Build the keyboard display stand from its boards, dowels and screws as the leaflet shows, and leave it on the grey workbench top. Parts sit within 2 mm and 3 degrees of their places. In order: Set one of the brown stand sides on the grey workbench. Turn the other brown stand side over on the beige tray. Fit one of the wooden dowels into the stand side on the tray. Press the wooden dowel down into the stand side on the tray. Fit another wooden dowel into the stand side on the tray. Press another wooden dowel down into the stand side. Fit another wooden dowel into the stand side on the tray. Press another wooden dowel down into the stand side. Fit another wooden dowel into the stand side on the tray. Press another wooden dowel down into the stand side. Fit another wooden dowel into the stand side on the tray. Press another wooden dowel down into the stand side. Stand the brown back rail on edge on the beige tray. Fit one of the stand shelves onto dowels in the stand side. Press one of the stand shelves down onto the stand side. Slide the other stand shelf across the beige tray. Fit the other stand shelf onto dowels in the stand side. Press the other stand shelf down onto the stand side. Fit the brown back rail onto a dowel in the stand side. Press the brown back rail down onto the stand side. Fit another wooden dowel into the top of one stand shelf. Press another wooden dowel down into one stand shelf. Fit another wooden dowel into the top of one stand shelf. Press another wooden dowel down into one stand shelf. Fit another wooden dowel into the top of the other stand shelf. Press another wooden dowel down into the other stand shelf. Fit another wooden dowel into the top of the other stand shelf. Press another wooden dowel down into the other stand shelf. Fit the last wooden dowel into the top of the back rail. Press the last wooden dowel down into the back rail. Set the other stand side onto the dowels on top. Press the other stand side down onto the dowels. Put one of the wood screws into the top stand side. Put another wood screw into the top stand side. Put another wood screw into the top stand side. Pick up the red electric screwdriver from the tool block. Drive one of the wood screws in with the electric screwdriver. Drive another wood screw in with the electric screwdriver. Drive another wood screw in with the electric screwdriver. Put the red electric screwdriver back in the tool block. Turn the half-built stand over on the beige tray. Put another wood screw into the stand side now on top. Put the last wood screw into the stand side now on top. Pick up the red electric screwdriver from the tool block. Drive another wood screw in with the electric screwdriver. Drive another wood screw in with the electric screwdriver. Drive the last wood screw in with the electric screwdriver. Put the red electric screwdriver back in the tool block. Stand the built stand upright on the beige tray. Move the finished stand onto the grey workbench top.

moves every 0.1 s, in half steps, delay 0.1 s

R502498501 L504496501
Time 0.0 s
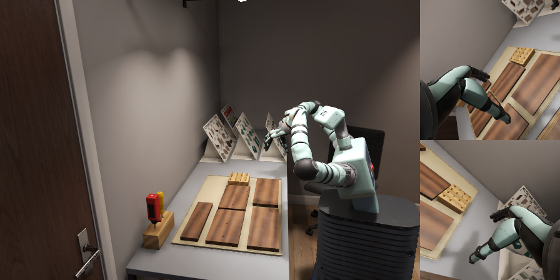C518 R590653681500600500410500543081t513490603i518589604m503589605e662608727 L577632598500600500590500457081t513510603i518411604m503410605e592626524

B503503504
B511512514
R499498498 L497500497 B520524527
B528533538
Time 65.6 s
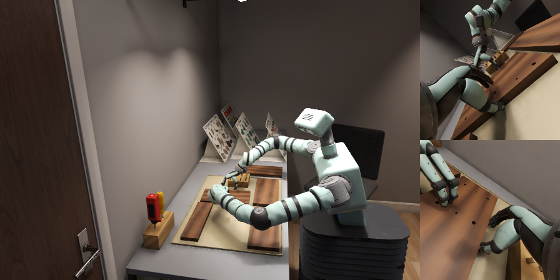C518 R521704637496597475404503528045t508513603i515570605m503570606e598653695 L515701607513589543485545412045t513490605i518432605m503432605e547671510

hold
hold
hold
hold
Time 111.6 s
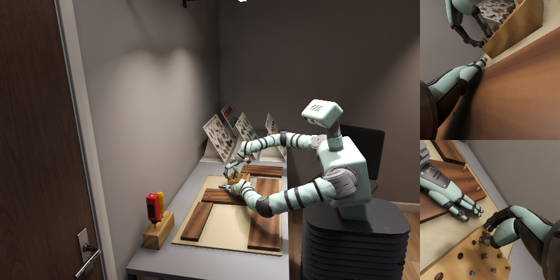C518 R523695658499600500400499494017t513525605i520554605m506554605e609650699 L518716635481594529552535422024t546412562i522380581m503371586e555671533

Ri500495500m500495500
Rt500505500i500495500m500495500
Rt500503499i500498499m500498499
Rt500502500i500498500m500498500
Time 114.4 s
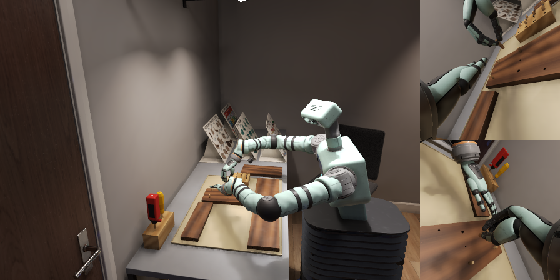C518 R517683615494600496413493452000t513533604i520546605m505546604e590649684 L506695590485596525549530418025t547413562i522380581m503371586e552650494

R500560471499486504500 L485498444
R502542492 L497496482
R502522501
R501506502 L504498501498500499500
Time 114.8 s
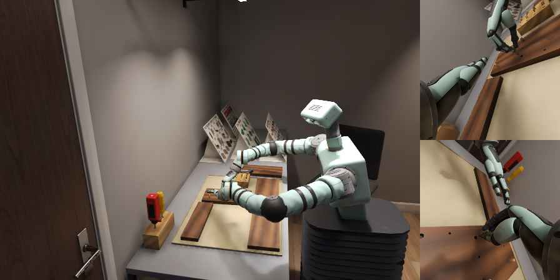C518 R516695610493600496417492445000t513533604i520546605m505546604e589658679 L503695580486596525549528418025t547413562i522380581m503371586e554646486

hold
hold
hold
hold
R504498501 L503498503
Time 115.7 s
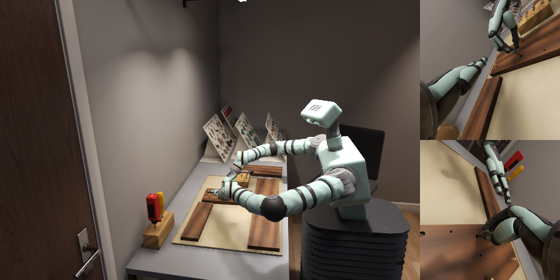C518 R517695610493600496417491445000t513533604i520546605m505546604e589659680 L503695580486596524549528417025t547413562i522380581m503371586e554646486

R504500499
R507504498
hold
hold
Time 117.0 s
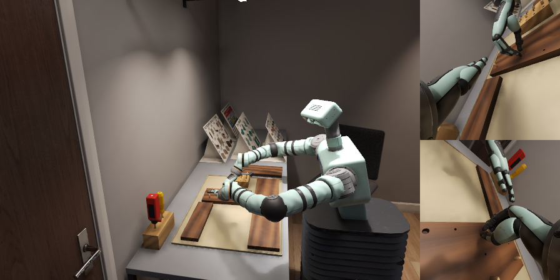C518 R517698610493600496417491445000t513534603i520546605m505546604e590661680 L503695580486596524549528417025t547413562i522380581m503371586e554646486

Rt501502500
Ri500499500m500499500
hold
hold
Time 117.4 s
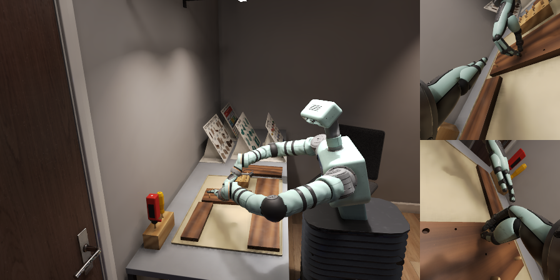C518 R517698610493600496417491445001t513533604i520546605m505547605e590661680 L503695580486596524549528417025t547413562i522380581m503371586e554646486

R502498499t500503499m500498499
Rm500497499
R502496499
hold
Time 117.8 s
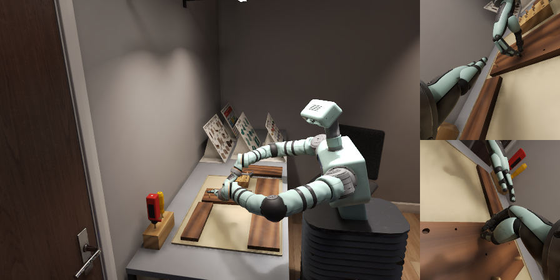C518 R517699610493600496417491445001t514533604i520546605m506547605e590661680 L503695580486596524549528417025t547413562i522380581m503371586e554646486

hold
Rt500504499i500498499
Rt500503499m500498499
Ri500499500
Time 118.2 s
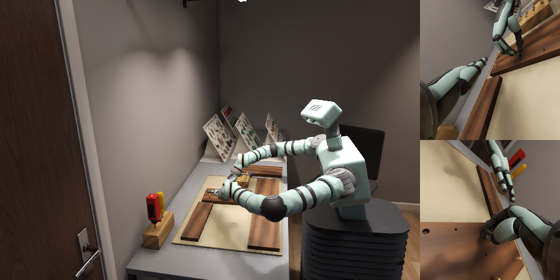C518 R517698610493600496417491445000t514533604i520545605m506547605e590661679 L503695580486596524549528417025t547413562i522380581m503371586e554646486

hold
Rm500498499
Rt500501500m500499500
Rt500499500i500500499m500501500
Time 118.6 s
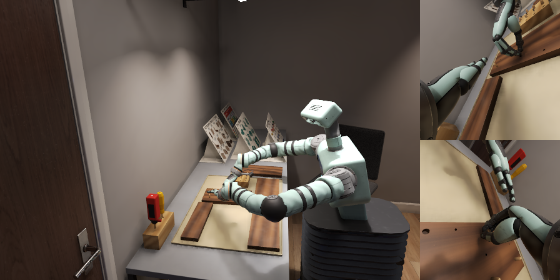C518 R517699610493600496417491445001t514533604i520545605m506547605e590661679 L503695580486596524549528417025t547413562i522380581m503371586e554646486

Ri500501499m500501500
Rt500498500i500503500m500502500
Rt500497500i500503500m500502500
Rt500494500i500506501m500506500
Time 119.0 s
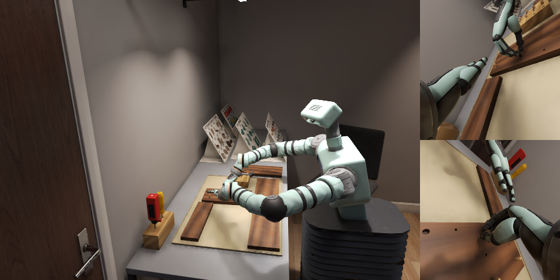C518 R517698610493600496417491445004t514531604i520546604m506549605e590661679 L503695580486596524549528417025t547413562i522380581m503371586e554646486

Rt499495500i500506501m500505500
Rt499496500i500505501
Ri500503500
hold
Rt500499500i500501500
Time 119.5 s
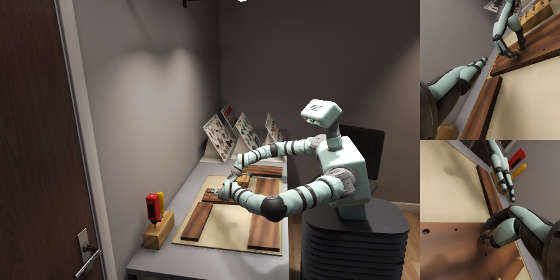C518 R517698610493600496417491445016t513525604i520553605m506554606e590661679 L503695580486596524549528417025t547413562i522380581m503371586e554646486

R502494501
R502478501
R504460501
R509444511500506500500
R517432526501514498500
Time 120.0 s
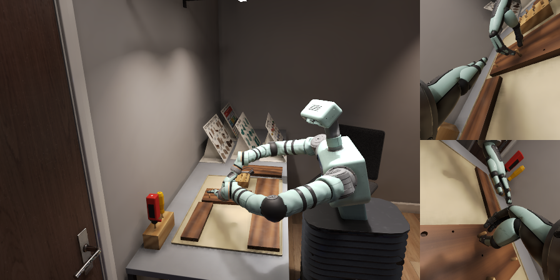C518 R517694610493600496417491445017t513525604i520554605m506554606e589658680 L503695580486596524549528417025t547413562i522380581m503371586e554646486

R532440549501522496500
R545456569500526494500 L507498506
R551480581500526494500 L515506534502500501500
R552502588502526494500 L525514564503498503500
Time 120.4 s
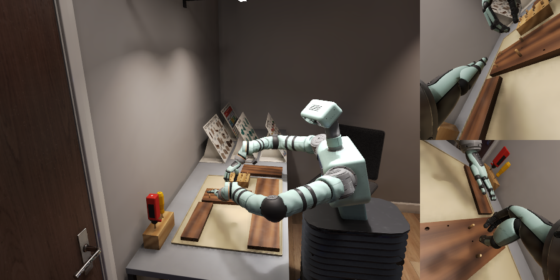C518 R523682620494600497409493458017t513525604i520554605m506554606e595649688 L503695581486596524549528417025t547413562i522380581m503371586e554646487

R552516588502524494500 L530518577505496504500
R552522586501522496500 L532516578505496504500
R552526586501520496500 L532518576505496506500
R555524585502520494500 L532516576505496506500
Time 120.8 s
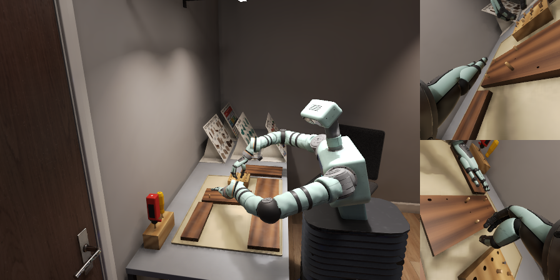C518 R535685640496600498403496476017t513525604i520554605m506554606e611646700 L509699597484595527550531419025t547413562i522380581m503371586e552655497

R555518585502522494500 L530516575505498504500
R548512578502522494500 L528516568505498504500
R530506548503514497500 L519508541
hold
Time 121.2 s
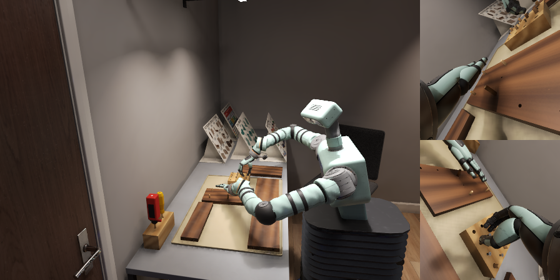C518 R547690660500600499400500493017t513525604i520554605m506554606e630640707 L516704615481594529551535422025t547413562i522380581m503371586e552666511

hold
hold
hold
hold
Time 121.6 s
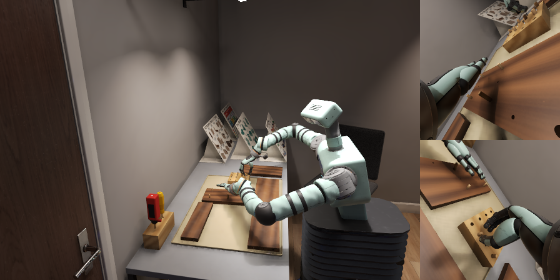C518 R547690660500600500400500494017t513525604i520554605m506554606e630640707 L516704615481593530551535422025t547413562i522380581m503371586e552666511

hold
R502496499 L501496496
hold
hold
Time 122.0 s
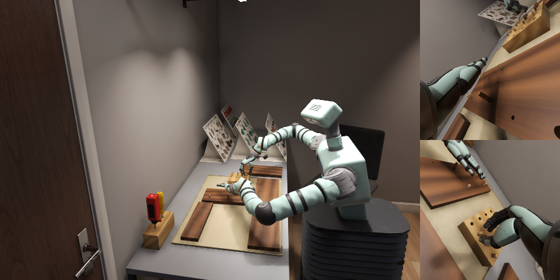C518 R547690661500600500400500494017t513525604i520554605m506554606e630639708 L516704615480593530551535422025t547413562i522380581m503371586e552666511

hold
L501518498
L501538496502498501500
L501540496
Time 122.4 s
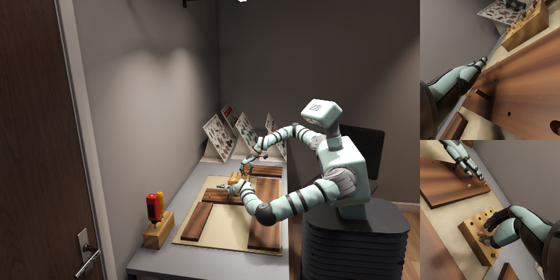C518 R547690661500600500400500494017t513525604i520554605m506554606e630639708 L516707615480593530551536422025t547413562i522380581m503371586e552668511

L501532498
L500526500
R501498498 L501522498
R499510498 L502522499m500499499
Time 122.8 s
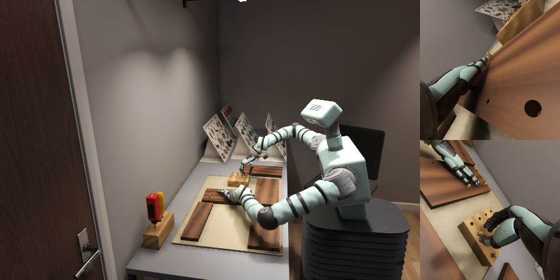C518 R547690661500600500400500494017t513525604i520554605m506554606e630639708 L515714615480593530552536422025t547413562i522380581m503370585e554673512

R499522496 L501524498i500499500m500500499
R499522498 L501528498i501501502
R498516499 L500530500i501501502m501502502
R498508499 Li500503504m501503503
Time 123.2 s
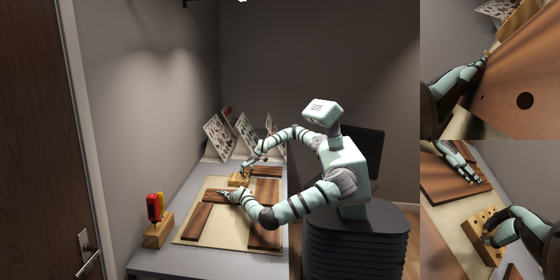C518 R547695660500600500400500494017t513525604i520554605m506554606e629642707 L515715615480593531551537423028t547413562i522377578m503368582e555674513

Li500504505m501503504
Lm500504504
Lt500501501i500505505m500504504
Lt499501501i500505506m500505504
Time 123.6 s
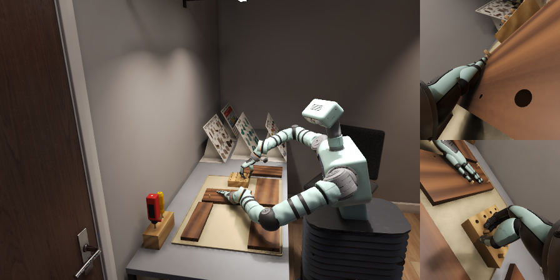C518 R547696660500600500400500494017t513525604i520554605m506554606e629643707 L515716615480593532551538423028t547412562i523377578m504368582e555675513

Li500505506m500505505
Lt499500501m500505504
R496498501 Lt502501501i500506507m500507506
Lm500509508
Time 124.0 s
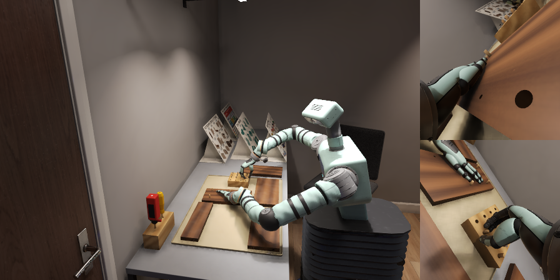C518 R547695660500600500400500494017t513525604i520554605m506554605e628643707 L515716616480593532551538423027t547413562i523377578m504369581e555674513

Lt499500501m500507508
Rm499500500 Li500507508m500507508
Lm500507509
Rt500502500i500497500m500497500 Li500508508m500508509
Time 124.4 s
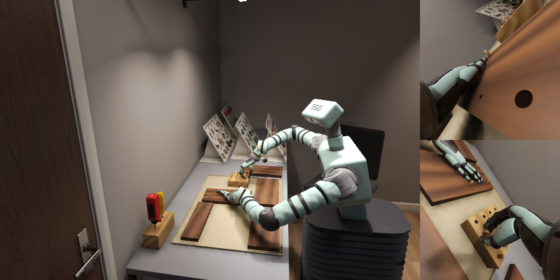C518 R547695660500600500400500494017t513525604i520554605m505554605e628643707 L515716616480592532551538423027t547413562i523377579m504369582e555675513

Rt500504500i500495500m500495500 Lt499500501i500508509m500508509
Ri500495500m500495500 Li500509509m500508510
Rt500504500i500495500m500495500 Lt499500501m500509510
Rt500504500 Lt500501501i500509510m500509510
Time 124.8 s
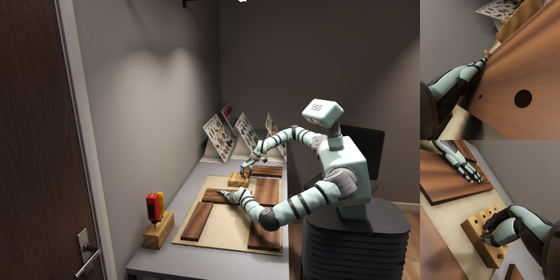C518 R547695660500600500400500494008t513529604i520549605m505549605e628643707 L515716616479592533551539423027t547413563i523378579m504369583e556675513

Rt500501500i500499500m500499500 Lm500508509
Rt500505499i499497499m500497499 Li500510510
Rt499500500i500499500m500499500 Lt500500501m500509509
Rt500504499i500497499m500497499 Lt499500501m500510510
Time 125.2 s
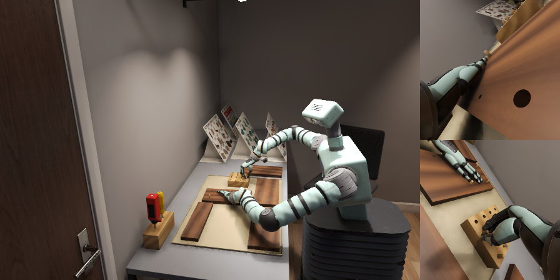C518 R547695660500600500400500494003t513531604i520546605m505547605e628643707 L515715616479592533551539423027t546413563i523378580m504369583e556675513

Rt500505498i500497499 Li500510510m500510510
Rt501506498 Li500511511m501509510
Rm500497498
Ri499497499 Lm501510511
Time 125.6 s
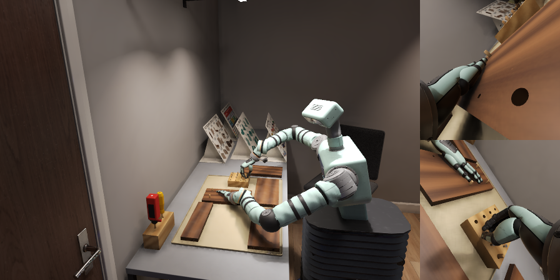C518 R547695660500600500400500494000t513533604i520545605m506546605e628643707 L515716616479592533551540424026t546413563i523378579m504369583e556676513

Li500512512
Lt500500501m500512512
Li499513512m500512513
Li499513512m500513513
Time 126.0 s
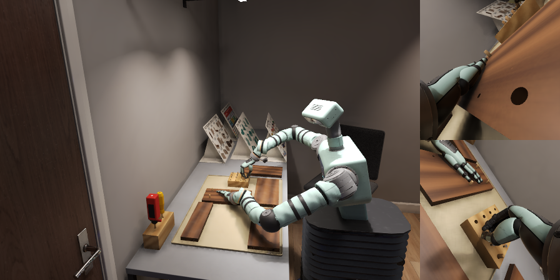C518 R547695660500600500400500494000t513533604i520545605m506545604e628643707 L515716616478592534551540424026t547413563i523378580m504369583e556676513

Lt501501501i499513513m500513513
Lt500500501
R499500498
Lt501501500
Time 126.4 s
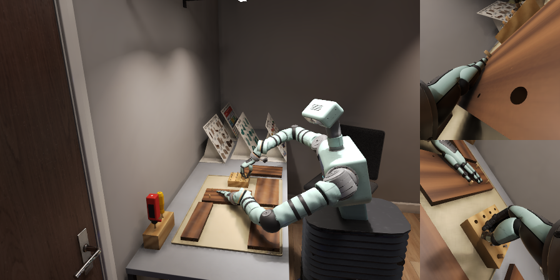C518 R547696660500600500400500494000t513533604i520545605m506545604e628643707 L515716616478591534551541424026t547413563i522379580m504370584e556676513

hold
R500498500 Lt500501500i500512512m500513513
Lt499500500
R500496500 L504516495m500514513
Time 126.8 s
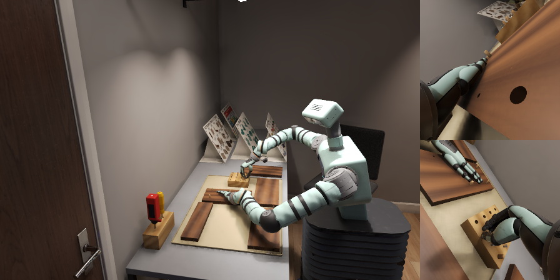C518 R547695660500600500400500494000t513533604i520545605m506545604e628643707 L515716616478591534551541424026t546413562i523378580m504370584e556676513

R498492499 L504500493t500500501m500513513
R498482499 L505478491t500499500i499512511m500514513e482466497
R501468498e498480499 L504454493m500513512
R503454490499498502500 L505434489t500500499i499508506m500512509
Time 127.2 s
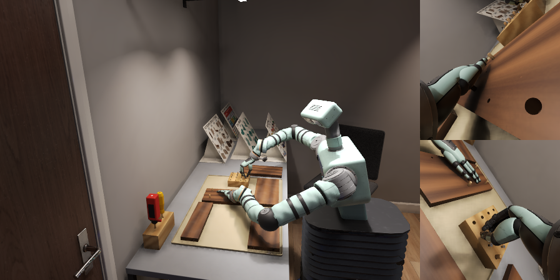C518 R546692661500600500400500494000t513533604i520545605m506545604e629640707 L515710615479593531552538423015t546413563i522389590m504381595e554671511

R502440480499494502500 L509420482497502497500i500497497m500500499
R500432465499488502500 L512426464495502496500i501491492m500492493
R494434442499482502500 L515442440495504496500t501500500i501491491m500489491
R492444421499478502500 L521462421495504496500i500493493m500490491
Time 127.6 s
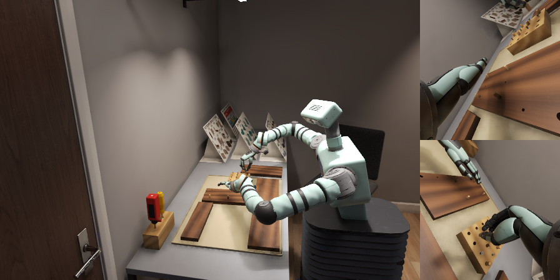C518 R545678653498600499401498485000t513533604i520545605m506545604e625636706 L518695607481594529551535421020t547413562i522383585m504377592e551660502

R489458407499478504500 L522484411495502496500
R489474403497480503500 L523500407495504496500
R489488401497480503500 L525508407495504496500
R491502402499480504500 L525510407
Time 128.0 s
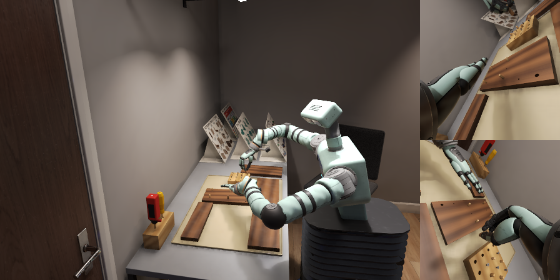C518 R543672635497600498404496471000t513533604i520545605m506545604e614637702 L522694589483595526550531419025t547413562i522379581m504372586e555656489

R490514404499480504500 L525504407495502496500
R489528407499480504500 L522500425495504496500
R492544412497480503500 L511498463
R494558426497480503500
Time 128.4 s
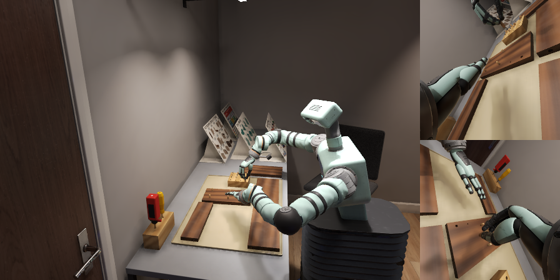C518 R540677613495600497410494457000t513533604i520545605m506545604e599643692 L526695572485596524549529418025t547413562i522379581m504371586e563650472

R496572443497480503500 L502500501
R497570462499484504500
R501554484499492504500
R502534499
